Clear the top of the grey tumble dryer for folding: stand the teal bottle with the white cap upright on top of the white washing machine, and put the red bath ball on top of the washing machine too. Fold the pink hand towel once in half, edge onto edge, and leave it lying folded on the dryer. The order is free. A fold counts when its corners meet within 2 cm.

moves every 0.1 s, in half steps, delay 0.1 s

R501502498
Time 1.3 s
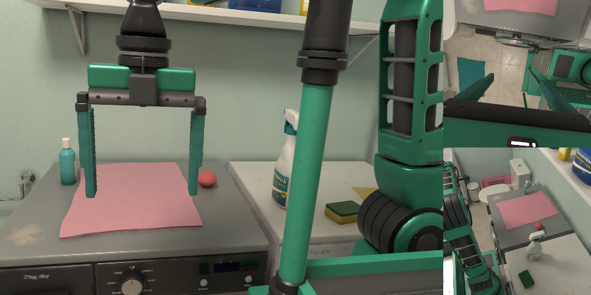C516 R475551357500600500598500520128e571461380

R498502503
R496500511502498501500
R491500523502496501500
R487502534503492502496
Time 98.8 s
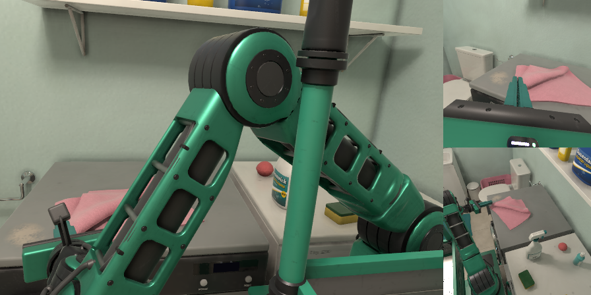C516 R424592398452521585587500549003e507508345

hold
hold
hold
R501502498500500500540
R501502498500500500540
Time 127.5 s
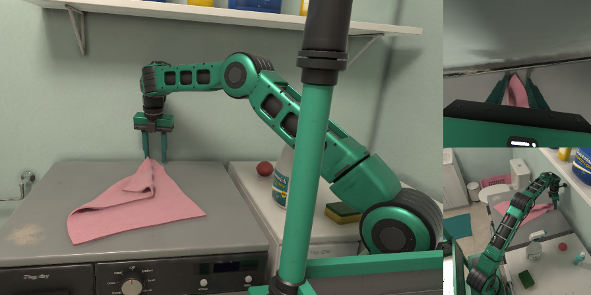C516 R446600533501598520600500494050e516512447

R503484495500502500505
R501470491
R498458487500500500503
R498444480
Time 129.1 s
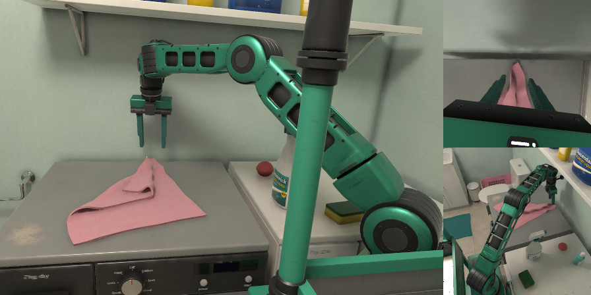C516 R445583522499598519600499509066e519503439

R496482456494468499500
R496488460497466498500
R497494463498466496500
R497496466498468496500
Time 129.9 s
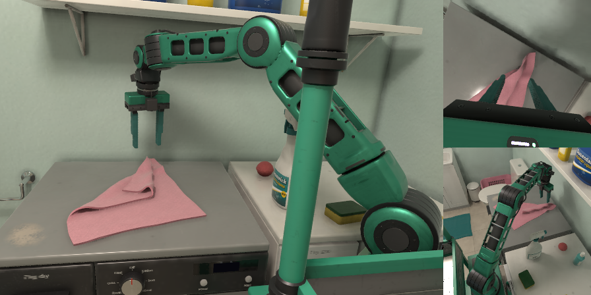C516 R443579508496599513584496554066e525494433

R497498470498468496500
R496498472498466496500
R495498474498466496500
R495498474498468496500
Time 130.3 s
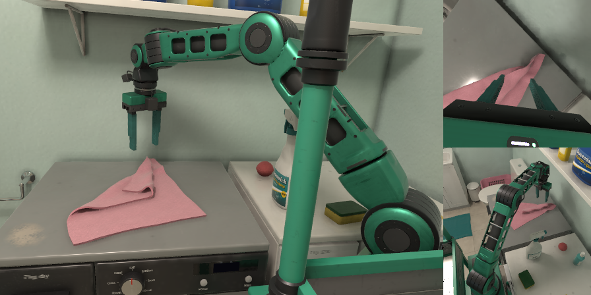C516 R442578502496599510568495573071e525492431

R496498472499466495503
R498500473500466496500
R496500472499468497505
R497498475498468496500
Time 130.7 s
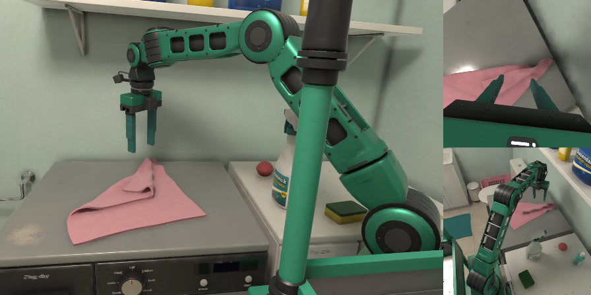C516 R441578497497600509548494587076e525491428

R497498475498466496500
R498500473498466496500
R499500471498466496500
R497502470499466497500
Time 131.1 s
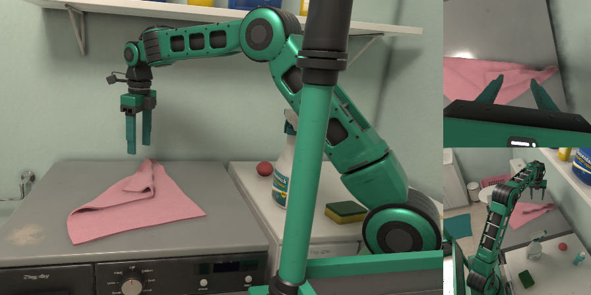C516 R440578492498600507525494597076e525490426

R496502472498468499504
R495502469498466499500
R499506471498466499500
R498504468498466499500
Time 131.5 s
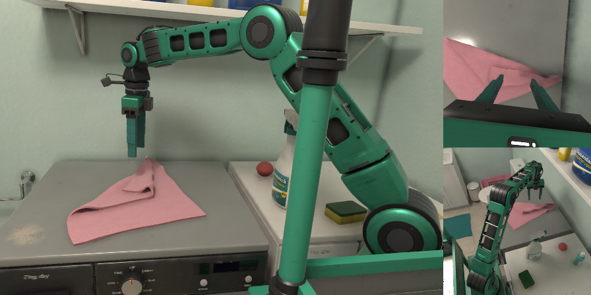C516 R440578487498600505501495600076e525488424

R499504471498468499500
R498504468498466499500
R498504468499466497500
R497508470498466496500
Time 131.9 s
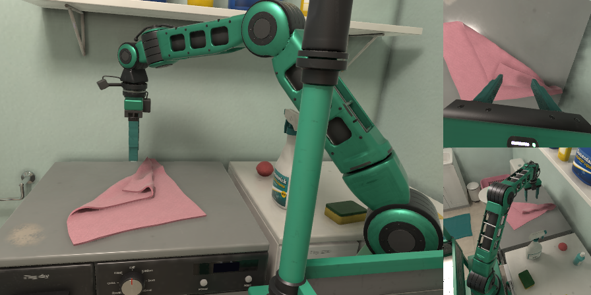C516 R439579481498600503476496597080e526487421

R497510470497466498500
R499512471498466499500
R500508469498468499500
R500510469498468499500
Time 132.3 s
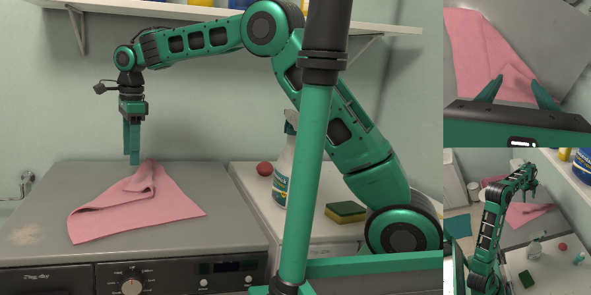C516 R439581475499600501453498588080e525487419

R500510472498472499500
R499508474498476499500
R501506482498480499500
R501504487500484500500
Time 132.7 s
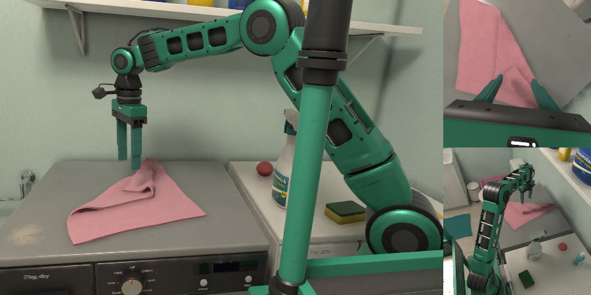C516 R438582470499600500436500577080e524486416

R501504491500490500500
R500502493
hold
hold
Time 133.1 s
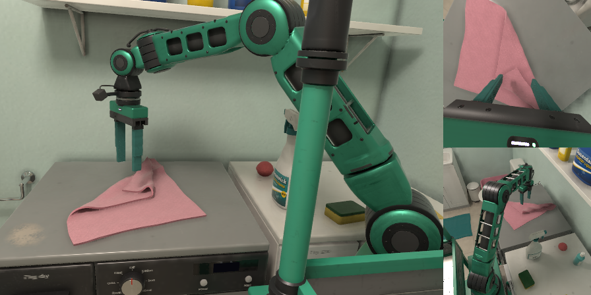C516 R438583469499600500432500573080e524486416

hold
R500508496500502500500
R501520491500506500497
R498534487500512500507
R498546487501516498500
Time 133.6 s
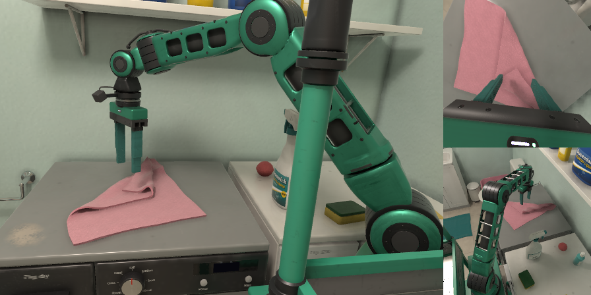C516 R438585468499600499433500574080e524486416

R499552490501514498500
R502554492500510500500
R502540497
R499526497
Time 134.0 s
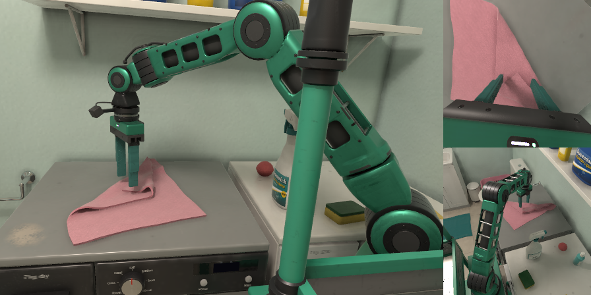C516 R438595467500600499441501581077e521488415

hold
hold
R501500498
hold
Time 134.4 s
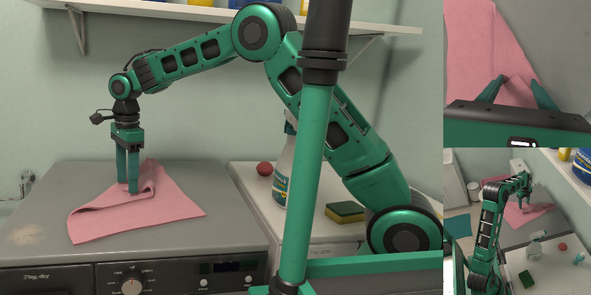C516 R438598467500600499441500581077e520489415

hold
R500502496
R500504496
R499504497
hold
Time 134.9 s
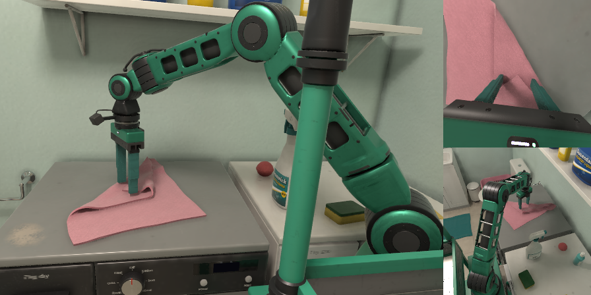C516 R438598467500600499441500581077e520489415

R501504498
hold
hold
R500502496
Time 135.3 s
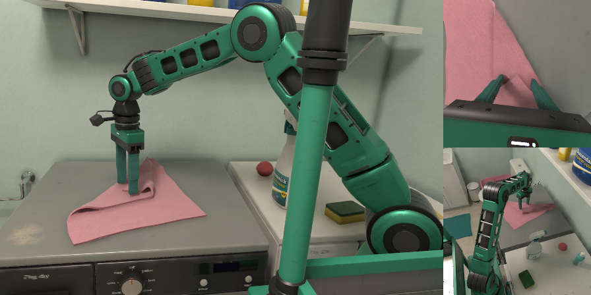C516 R438599467500600499441500581077e520489415

R499504497
hold
R501504498
hold
R502504497
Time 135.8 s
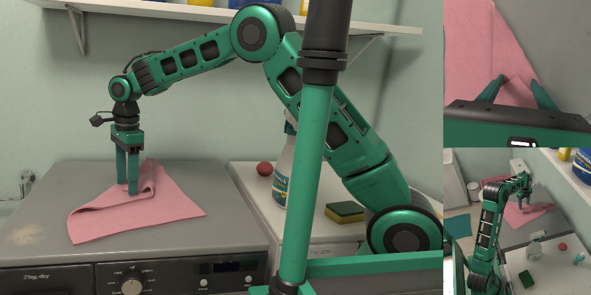C516 R438600467500600499441500581077e520489415

hold
R501504498
hold
R499504497
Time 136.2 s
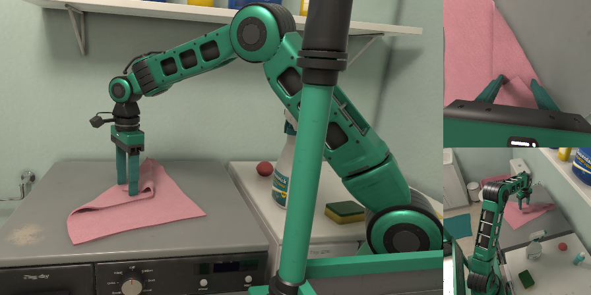C516 R438600467500600499441500581077e520489415

hold
hold
R501502498500500500497
hold
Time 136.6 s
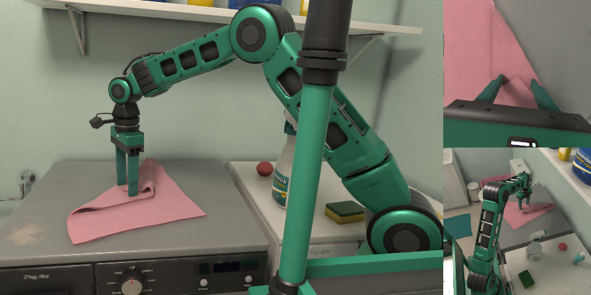C516 R438601467500600499441500581077e519490415

R502504497
R500504496502500501509
hold
hold
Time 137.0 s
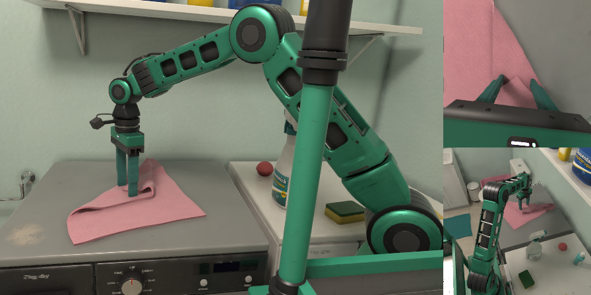C516 R438601467499600500441500581074e520490415

R501502498
hold
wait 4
R505498499501500498500
R507496500499500497493
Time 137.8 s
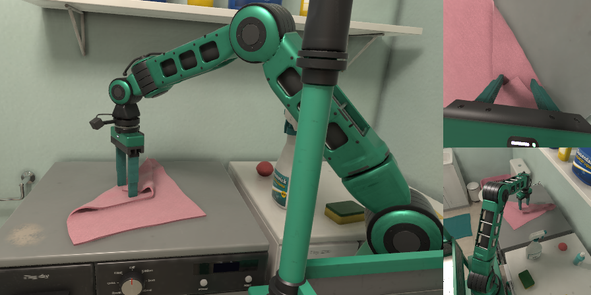C516 R438601467499600500441500581076e520489415

hold
R503502499500500500494
R500500496502498501504
hold
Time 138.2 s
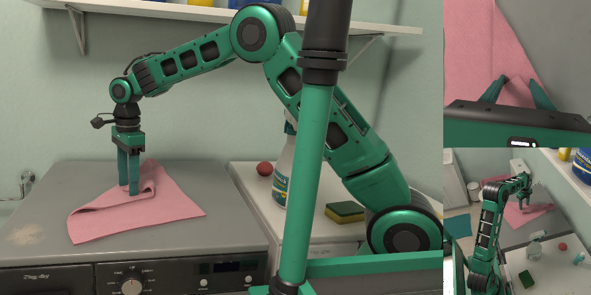C516 R439601467500600500441500581069e520489415

R501500498500500500500
hold
R501502498500500500494
hold
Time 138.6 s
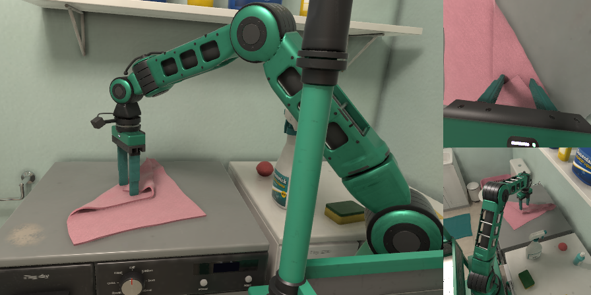C516 R439600467500600500441500580064e520489415

hold
hold
R499500497500500500492
hold
hold
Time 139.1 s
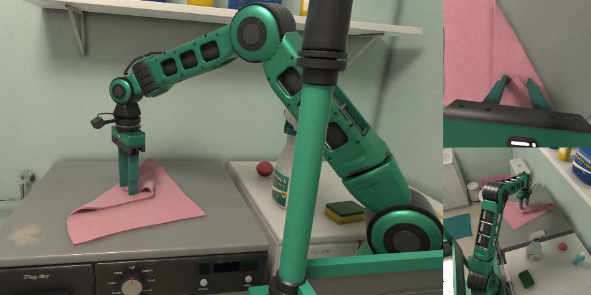C516 R439600467500600500440500580056e520489415

hold
R501502498500500500495
hold
hold
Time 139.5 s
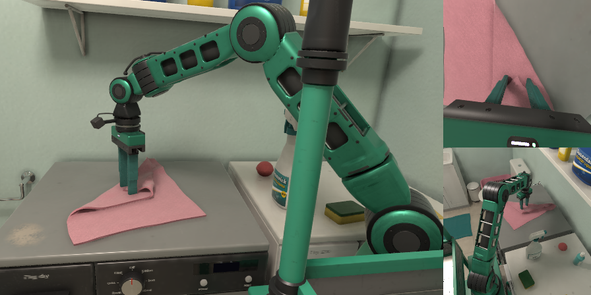C516 R439601467500600499441500580051e520489415

hold
R502500497501500498494
hold
R499500497
hold
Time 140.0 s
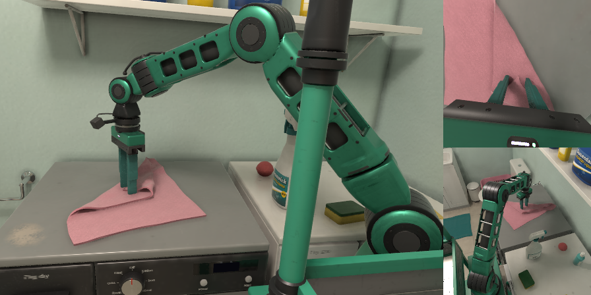C516 R439601467501600500440501580045e519489415

R499500497500500500494
hold
hold
R501502498
R501502498502500501494
